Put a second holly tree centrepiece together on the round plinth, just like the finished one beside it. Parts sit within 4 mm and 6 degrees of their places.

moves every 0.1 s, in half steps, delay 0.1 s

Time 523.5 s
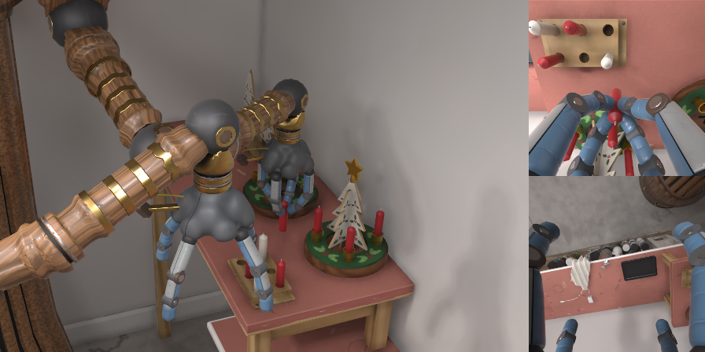C530 R485695506500600500557500582195t500390679i609500679m500609679r391500679e399665464 L521741639500600499408500539014t500515678i518500679m500481678r484500679e457663554

L502486608e577514560
L498490609e574514564
L492496608e568514565
L486500608e564514567
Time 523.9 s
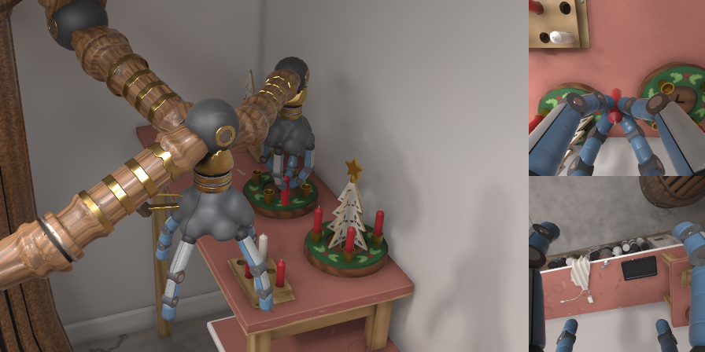C530 R485695506500600500557500582195t500390679i609500679m500609679r391500679e399665464 L522739663500600499408500539014t500515678i518500679m500481678r484500679e476665568

L480500607
L474500606
L465498603
L459498599e544516574
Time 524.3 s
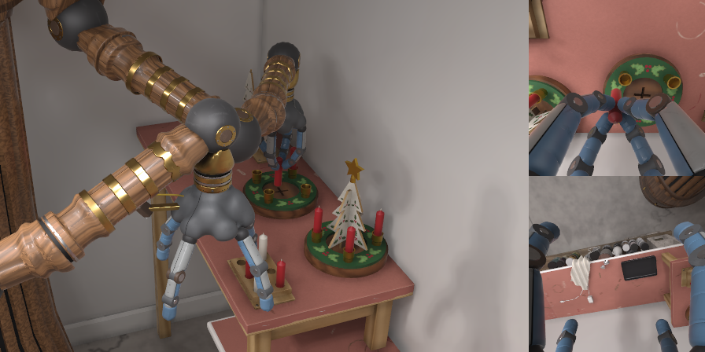C530 R485695506500600500557500582195t500390679i609500679m500609679r391500679e399665464 L517739687500600499408500539014t500515678i518501679m500481678r484500679e490668585

L454498594e540510572
L453498584e532514567
L459500569e522516556
L468504552e515512543
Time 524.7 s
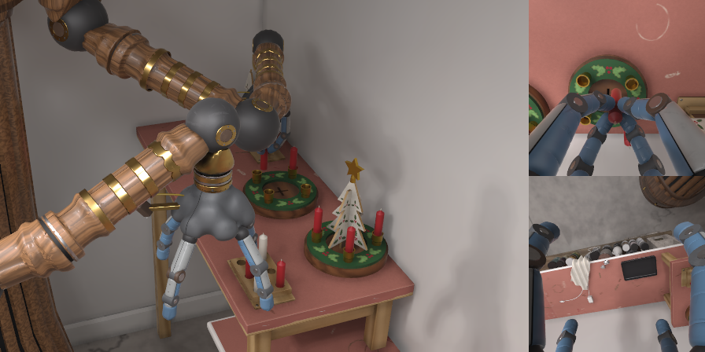C530 R485695506500600500557500582195t500390679i609500679m500609679r391500679e399665464 L508739707500600499408500539014t500515678i518501679m500481678r484500679e499672602

L479514529
L491522509
L496514500
hold
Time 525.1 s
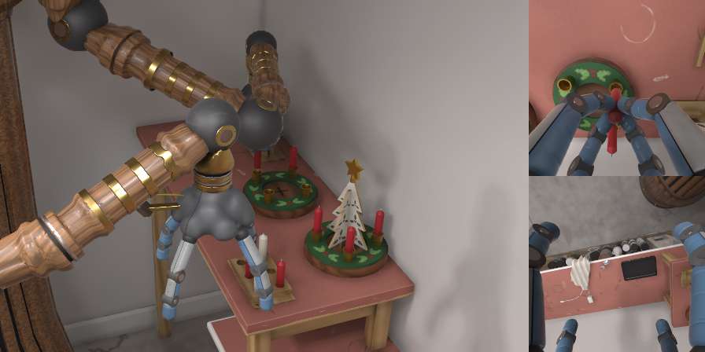C530 R485695506500600500557500582195t500390679i609500679m500609679r391500679e399665464 L505743712500600499408500539014t500515678i518501679m500481678r484500679e501675609

L496498498
hold
Li481498489m501517490r517501490
hold
L496496498
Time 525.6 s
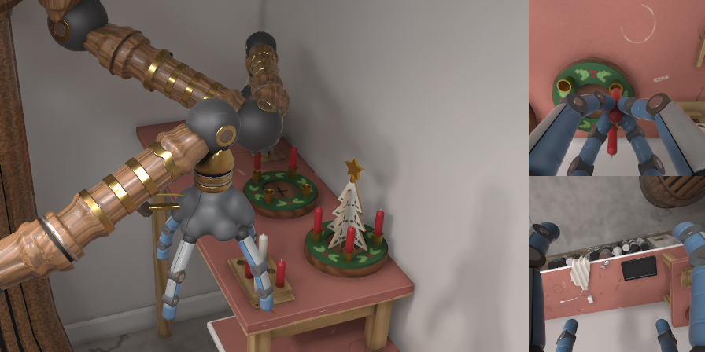C530 R485695506500600500557500582195t500390679i609500679m500609679r391500679e399665464 L505743712500600500408500539014t500515678i518500679m500481678r484500679e501675609

hold
L496498498
hold
hold
hold
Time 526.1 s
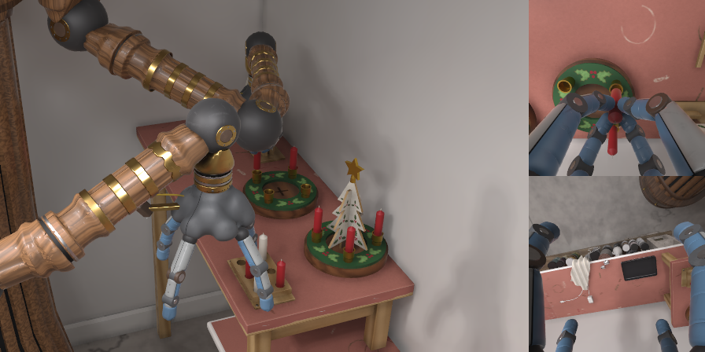C530 R485695506500600500557500582195t500390679i609500679m500609679r391500679e399665464 L504743712500600500408500539014t500515678i518500679m500481678r484500679e501675609

L498500500
L498504500
L498508500
L498508500
L498508500
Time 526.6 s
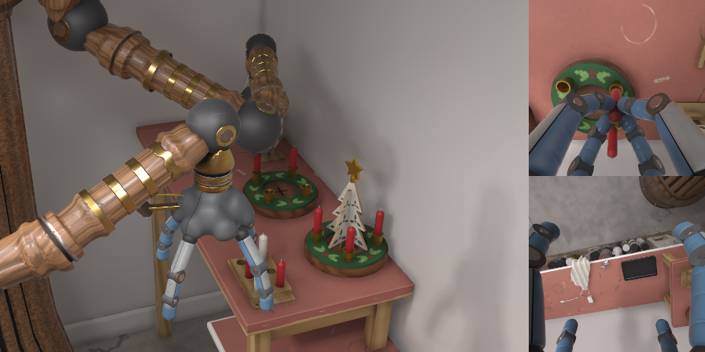C530 R485695506500600500557500582195t500390679i609500679m500609679r391500679e399665464 L504745712500600500408500539014t500515678i518500679m500481678r484500679e501676609

L498508500
L498508498
L498508498
L498508498
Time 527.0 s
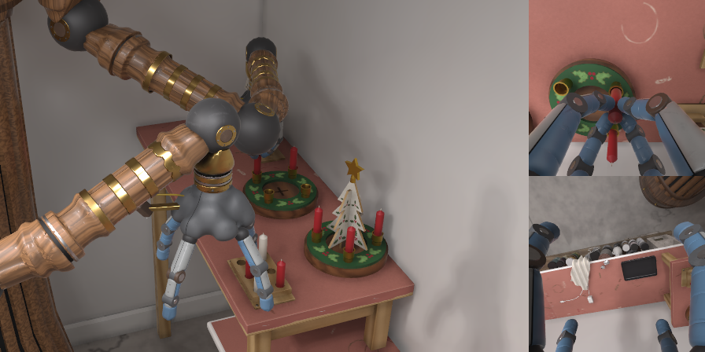C530 R485695506500600500557500582195t500390679i609500679m500609679r391500679e399665464 L505747712500600500408500539014t500515678i518500679m500481678r484500679e500677609

L496508498
L496508498
L498510500
L498510500
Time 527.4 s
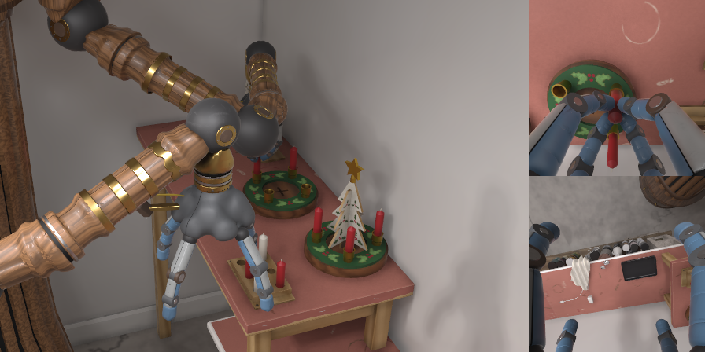C530 R485695506500600500557500582195t500390679i609500679m500609679r391500679e399665464 L505749712500600500408500539014t500515678i518500679m500481678r484500679e500678609

L498508500
L498506500
hold
L498498500
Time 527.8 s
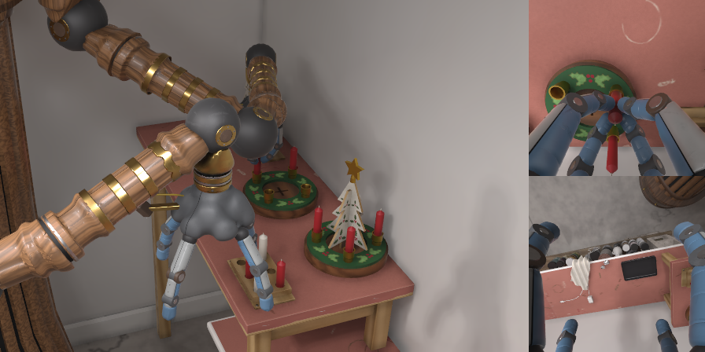C530 R485695506500600500557500582195t500390679i609500679m500609679r391500679e399665464 L505751712500600500408500539014t500515678i518500679m500481678r484501678e499679609

L498498500
hold
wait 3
Lt500490494i483499491m501515491r515500492
Lt500495498i492500497m501507497r507500497
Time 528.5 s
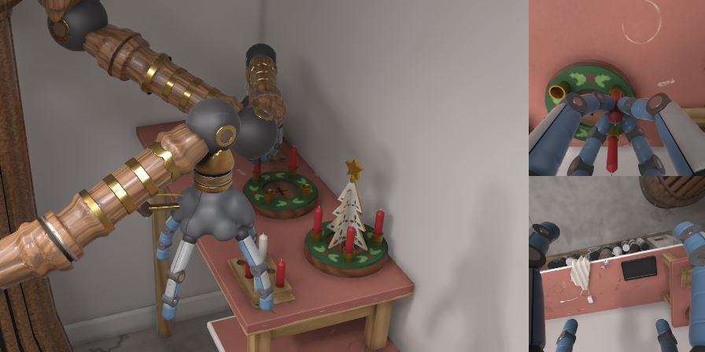C530 R485695506500600500557500582195t500390679i609500679m500609679r391500679e399665464 L505751712500600500408500539014t500515678i518500679m500481678r484501679e499679609

Lt500501500i501500500m500499500r499500500
hold
Lt500502499i502500499m500499499r498500499
Lt500502499i502500499m500498499r498500499
Lt500504500i504500500m500496500r496500500
Lt500510500i509499500m500490500r490500500
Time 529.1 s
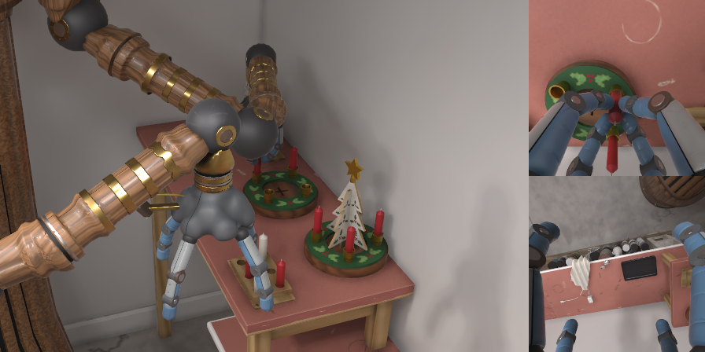C530 R485695506500600500557500582195t500390679i609500679m500609679r391500679e399665464 L505751712500600500408500539019t500518678i520501679m500479678r482501678e499679609

Lt500513501i511499501m500488501r487500501
Li509500500m500492501
Li505500500m500497501
hold
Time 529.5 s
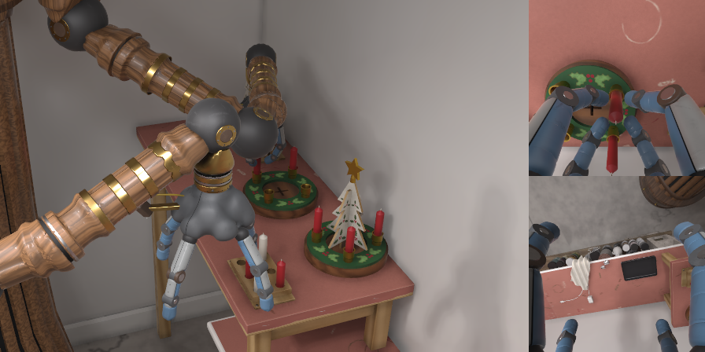C530 R485695506500600500557500582195t500390679i609500679m500609679r391500679e399665464 L505751712500600500408500539042t500530679i530500679m500469678r471501679e499679609

hold
L498482498
L498460498
L497444490
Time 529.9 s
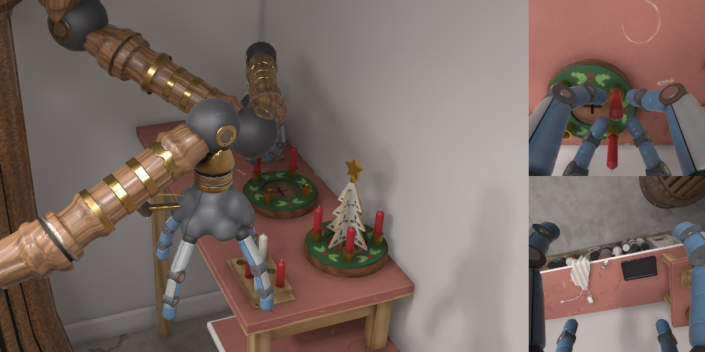C530 R485695506500600500557500582195t500390679i609500679m500609679r391500679e399665464 L505749712500600500408500539044t500532679i532500679m500469679r468501679e499679609

L495440476e501470474
L494456446e486470443
L494478412
L494494394
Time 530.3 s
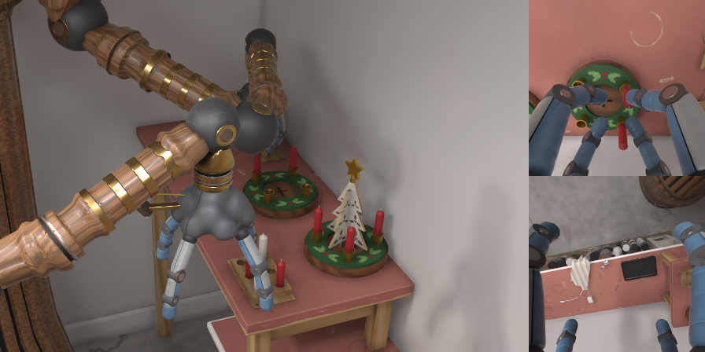C530 R485695506500600500557500582195t500390679i609500679m500609679r391500679e399665464 L504738703500600500408500539044t500532679i532500679m500469679r468501679e499673603

L494502392
L492504394e431488401
L492504394e427480406
L492506394e420482410
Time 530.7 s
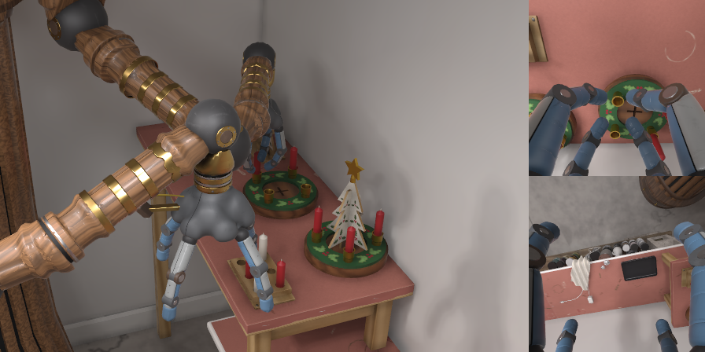C530 R485695506500600500557500582195t500390679i609500679m500609679r391500679e399665464 L504739679500600500408500539044t500532679i532500679m500469679r468501679e485672580

L494506394e414482415
L494508394e411480421
L494508394e410478430
L492508394e406476434
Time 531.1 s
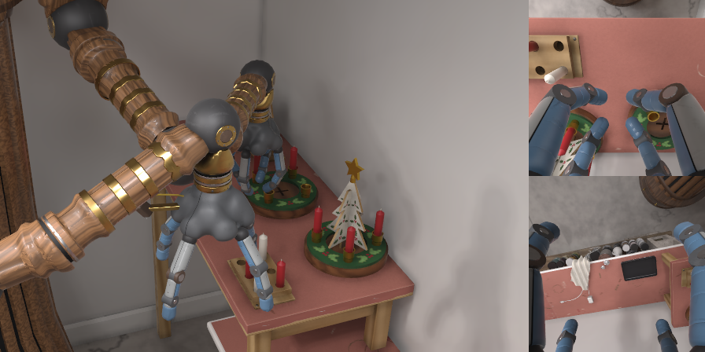C530 R485695506500600500557500582195t500390679i609500679m500609679r391500679e399665464 L503741655500600500408500539044t500532679i532500679m500469679r468501679e466668561

L494508396e407478444
L494508396e410474452
L494508396
L495508400
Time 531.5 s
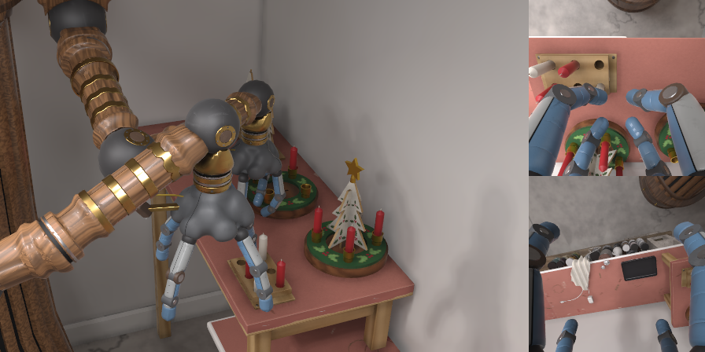C530 R485695506500600500557500582195t500390679i609500679m500609679r391500679e399665464 L502743632500600500408500539044t500532679i532500679m500469679r468501679e445662548

L493508404
L493508418e437482481
L495510434e454484487
L498516460
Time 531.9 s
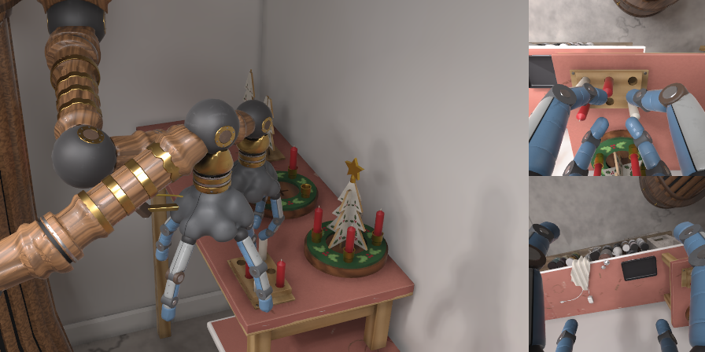C530 R485695505500600500557500582195t500390679i609500679m500609679r391500679e399665464 L501745611500600500408500539044t500532679i532500679m500469679r468501679e427658542

L498522486
L500518500
hold
L500500504
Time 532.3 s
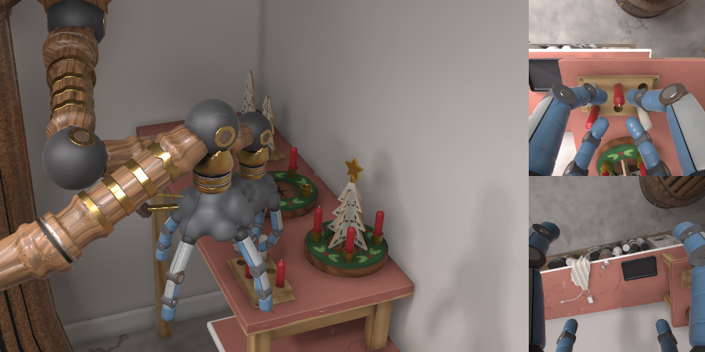C530 R485695506500600500557500582195t500390679i609500679m500609679r391500679e399665464 L500749607500600500408500539044t500532679i532500679m500469679r468501679e423659541

hold
hold
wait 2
L501500506
hold
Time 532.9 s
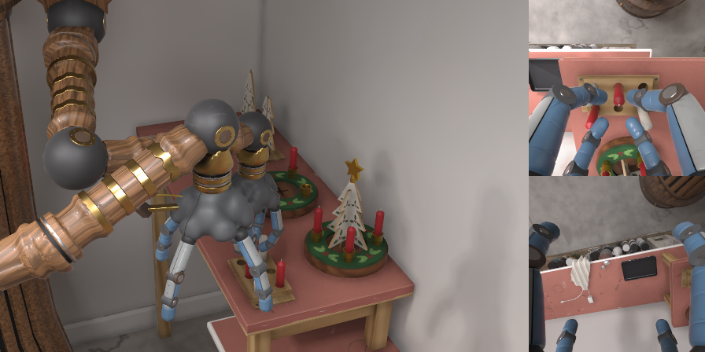C530 R485695506500600500557500582195t500390679i609500679m500609679r391500679e399665464 L501749608500600500408500539044t500532679i532500679m500469679r468501679e423659541

hold
L500516504
L501534506
L501540508
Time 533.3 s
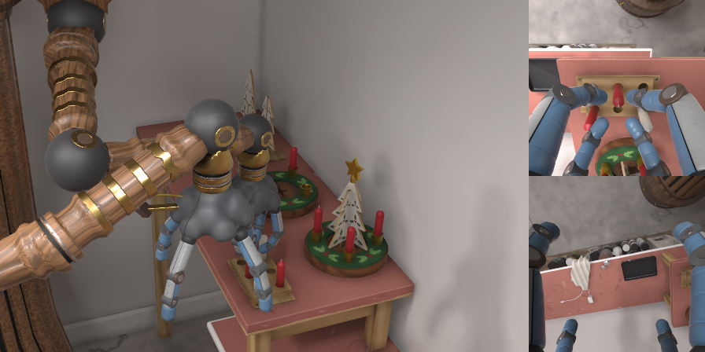C530 R485695506500600500557500582195t500390679i609500679m500609679r391500679e399665464 L501751608500600500408500539044t500532679i532500679m500469679r468501679e424660541

L501540506e507520505
L498532504
L498524502
L498512502
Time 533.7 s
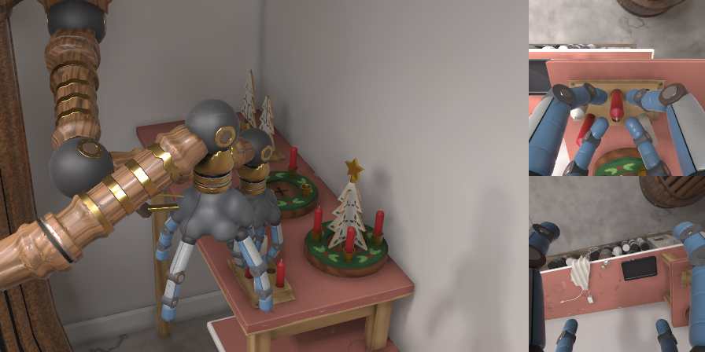C530 R485695506500600500557500582195t500390679i609500679m500609679r391500679e399665464 L501759609500600500408500539044t500532679i532500679m500469679r468501679e425665543

hold
hold
hold
Lt500495500i495500500m500505500r506499500
hold
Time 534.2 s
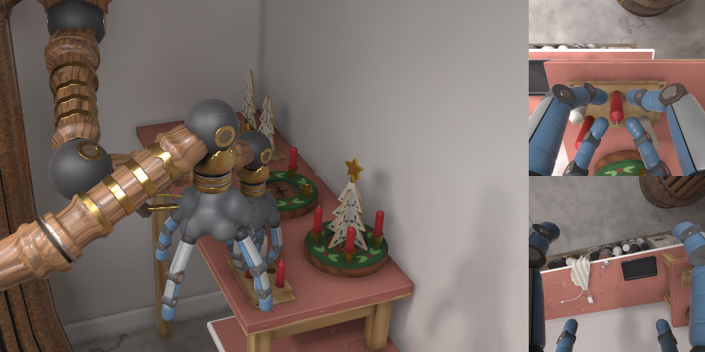C530 R485695506500600500557500582195t500390679i609500679m500609679r391500679e399665464 L501760609500600500408500539044t500532679i532500679m500469679r468501679e424666543

Lt500495500i495500500m500505500r506500500
Lt500495500i495500500m500506500r506500500
Lt500495500i495500500m500505500r506500500
Lt500495500i495500500m500506500r506500500
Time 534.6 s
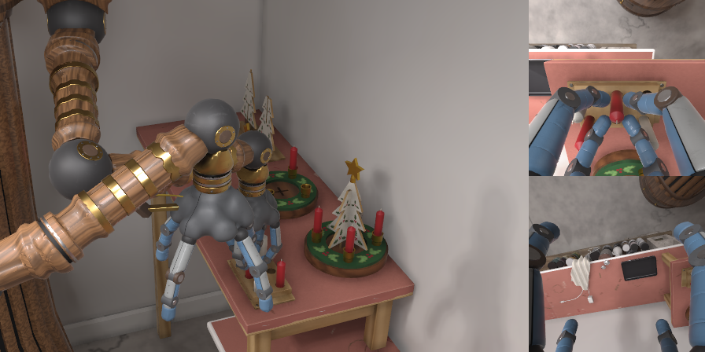C530 R485695506500600500557500582195t500390679i609500679m500609679r391500679e399665464 L501760609500600500408500539030t500525679i526500679m500475679r475500680e424666543

Lt500494500i495500500m500506500r507500499
Lt500495500i495500500m500506500r507500499
Lt500494500i495500500m500506500r506500500
Lt500494500i494500500m500506500r506500500
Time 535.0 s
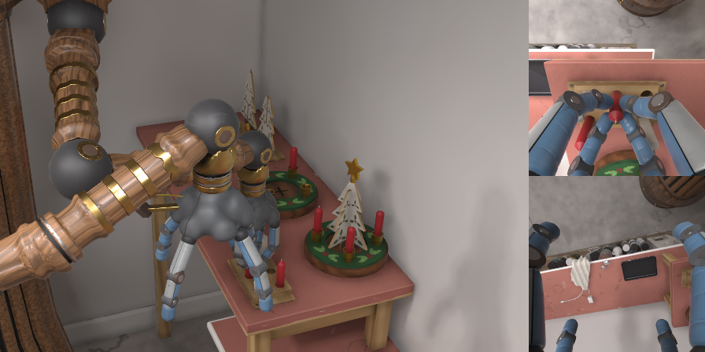C530 R485695506500600500557500582195t500390679i609500679m500609679r391500679e399665464 L501760609500600500408500539018t500519679i520500679m500481680r483500679e424666543

L500488502t500497498i495500497m500506497r505500497
L500470502t500493495i489500493m500513492r511500492
L499456508t500488492i482500489m500519488r518500488
L496454519i482500489m500518488
